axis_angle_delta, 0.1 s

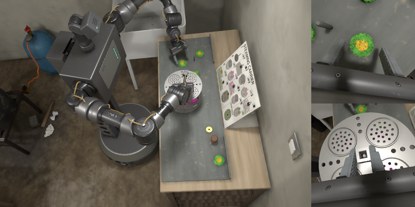R 504 58 202, -20 68 -71, 96 28 0, 26. L 428 334 55, 26 -25 -93, -69 -72 0, 72. Camera 744 -729 1506, -24 43 -87, 96 26 -14

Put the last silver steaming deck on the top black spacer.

right position: 0.0 0.0 -1.3; gripper: 1.6
left position: 0.2 -0.2 -1.0
